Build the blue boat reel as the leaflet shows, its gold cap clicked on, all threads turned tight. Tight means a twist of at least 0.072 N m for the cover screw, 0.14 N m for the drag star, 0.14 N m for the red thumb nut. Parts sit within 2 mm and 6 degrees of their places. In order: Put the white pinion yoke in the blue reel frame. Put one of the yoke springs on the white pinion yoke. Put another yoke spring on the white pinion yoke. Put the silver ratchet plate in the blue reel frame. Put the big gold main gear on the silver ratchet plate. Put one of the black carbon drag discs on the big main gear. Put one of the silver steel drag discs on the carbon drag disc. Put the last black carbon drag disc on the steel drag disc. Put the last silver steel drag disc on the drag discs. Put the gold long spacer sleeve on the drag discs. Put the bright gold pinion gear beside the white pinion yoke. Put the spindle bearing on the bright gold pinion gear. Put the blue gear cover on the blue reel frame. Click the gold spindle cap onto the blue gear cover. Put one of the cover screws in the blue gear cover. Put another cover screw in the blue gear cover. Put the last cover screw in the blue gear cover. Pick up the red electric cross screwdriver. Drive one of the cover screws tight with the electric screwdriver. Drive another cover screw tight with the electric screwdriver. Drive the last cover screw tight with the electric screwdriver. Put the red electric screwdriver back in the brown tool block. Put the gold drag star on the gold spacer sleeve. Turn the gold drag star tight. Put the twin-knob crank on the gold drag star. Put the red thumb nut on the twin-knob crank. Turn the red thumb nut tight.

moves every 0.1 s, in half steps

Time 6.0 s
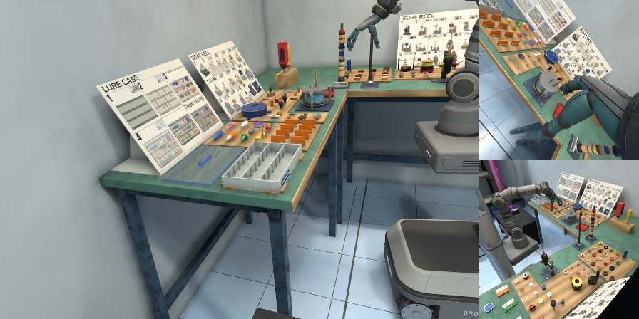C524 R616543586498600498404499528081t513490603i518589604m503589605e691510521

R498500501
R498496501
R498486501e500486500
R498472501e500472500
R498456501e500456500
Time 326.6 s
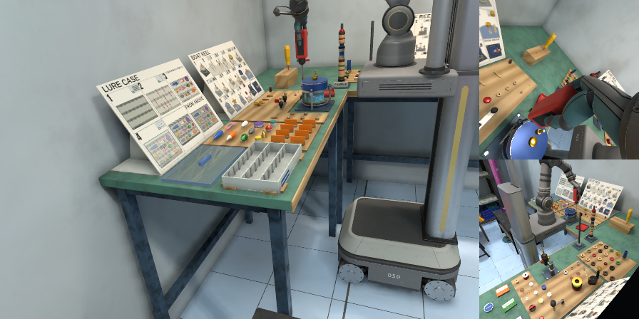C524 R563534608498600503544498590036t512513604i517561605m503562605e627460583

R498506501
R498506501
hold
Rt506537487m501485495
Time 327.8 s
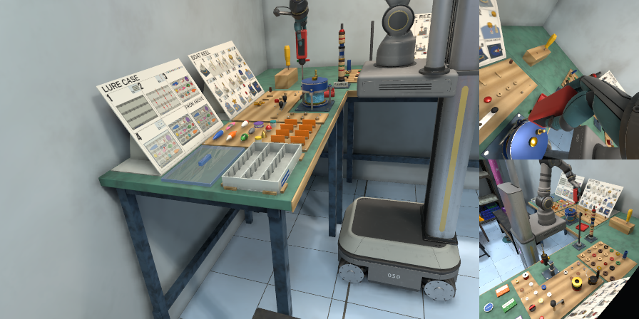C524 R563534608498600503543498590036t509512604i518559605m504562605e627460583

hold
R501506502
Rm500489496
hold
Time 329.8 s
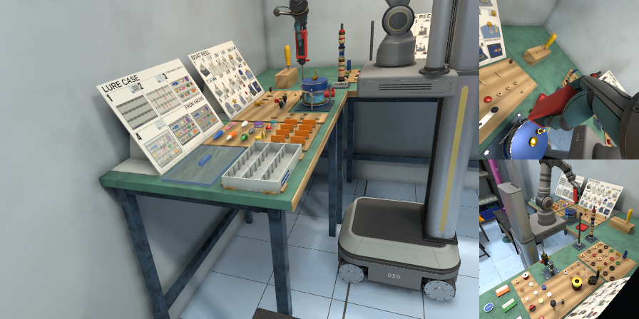C524 R563535608498600503544498590036t510512604i517560605m503562605e627460583

R499506503
R501506502
hold
hold
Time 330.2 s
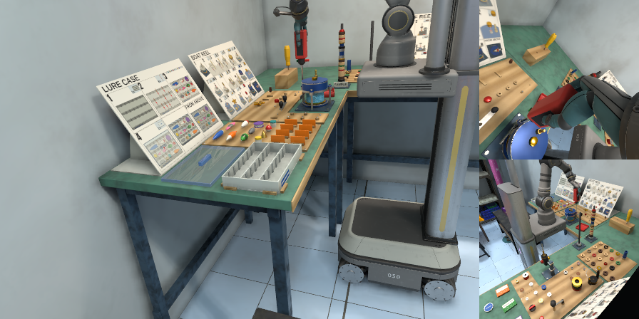C524 R563535608498600503544498590036t514512604i516560605m503561605e627460583

R501504502
hold
hold
hold
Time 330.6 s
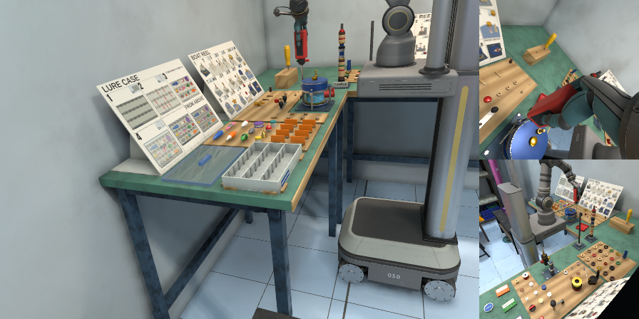C524 R563535608498600503544498590035t516512604i516560605m502560605e627460583

Rt502539486i501476492m501488496
hold
hold
Rt513538486i499478492m500483494
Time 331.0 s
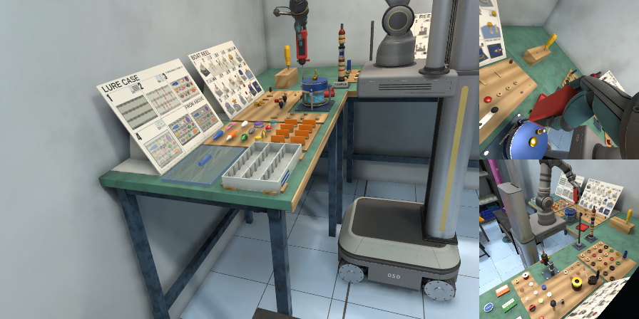C524 R563535608498600503543498590036t508513604i518560605m504563605e627460583

hold
R498498501
R499472498t509539486i498477492m500485495
R499444488
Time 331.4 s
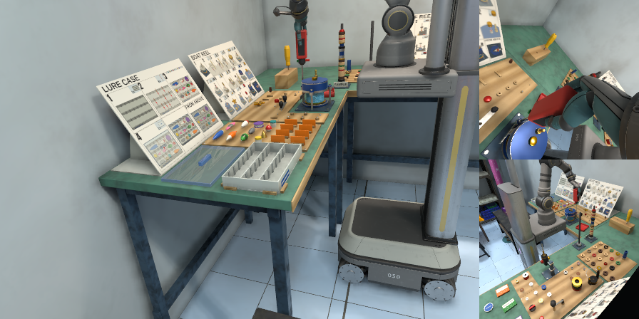C524 R563534608499600502544498590036t510513604i518560605m504563606e627460582

R505422458
R512410422t505538486
R520450387i501475491m501488496
R518486374499502498500t497539486
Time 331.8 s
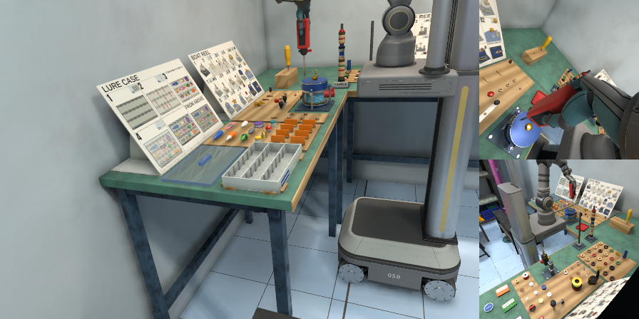C524 R565523596498600503544498590036t515513605i517561605m503561605e630459580

R515512388
R512522414
R509520450t502538486i498476491m500485495
hold
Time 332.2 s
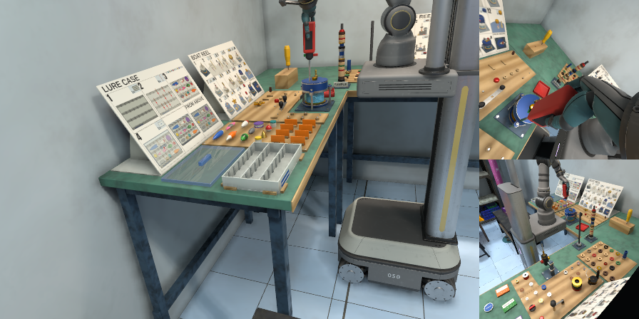C524 R566526582499600503545498589036t509513604i519560605m505563606e629460578

hold
Rt506538487
hold
hold
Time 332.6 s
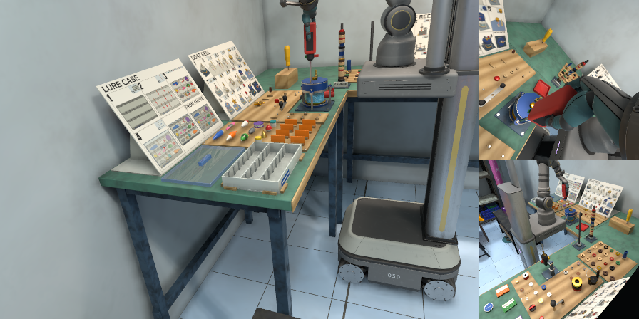C524 R567527582499600503545498589036t509513604i519560605m505563606e628460578

Rt507538487
hold
R499498503
R498498504
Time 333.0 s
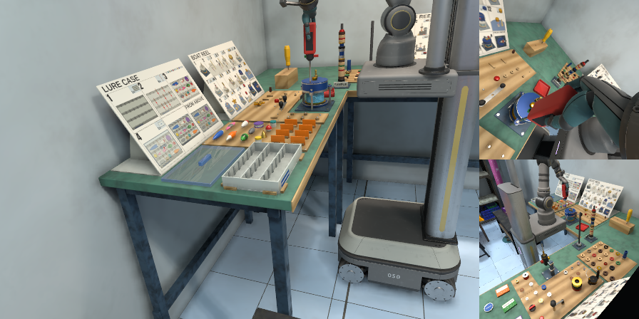C524 R567527582499600503545498589036t510513604i519560605m505563606e628460578

hold
Rt507538486
hold
hold
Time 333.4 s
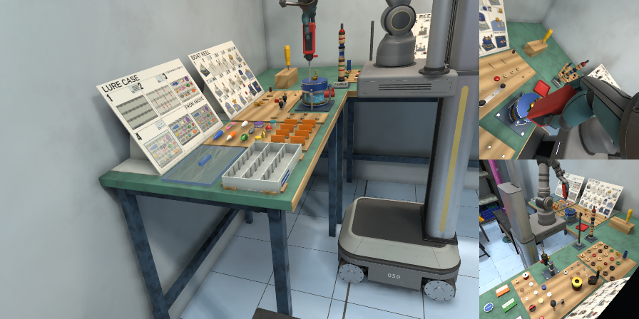C524 R566527582499600503545498589036t512513604i519560605m505562606e628460578

R503504505499500498500
R506510505498500497500
R505516507
R503518505
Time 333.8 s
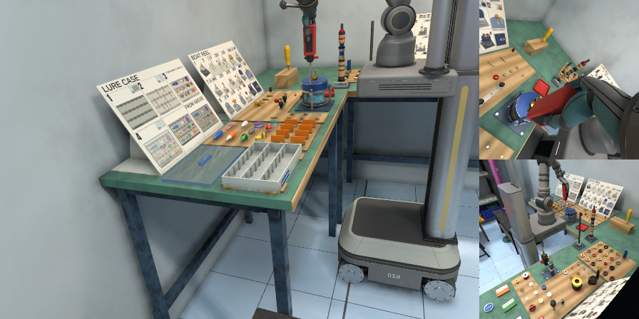C524 R567529582500600502545498589036t513513605i519560605m505562606e628460578

R501518504
R501518502
R501516502
R500512500
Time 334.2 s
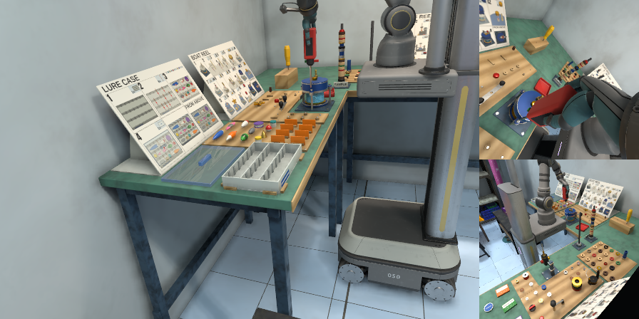C524 R567532583501600502545498589036t513513605i519560605m504562606e627460578

R499508503
R499506503
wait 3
R501502502
hold
R501504502
